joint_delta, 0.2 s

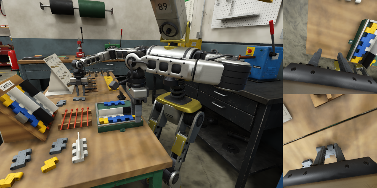R joints 69 83 -79 90 -92 79 -51, 390 -498 33, 0 1 -100, -85 53 0, 29. L joints 92 38 -87 105 92 -94 43, 426 135 131, 0 0 -100, -42 -91 0, 52. Torso joints 408. Base. Camera 773 540 412, -64 -69 -34, -74 67 2

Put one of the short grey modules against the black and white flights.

R499500499499500498500500 B500500500
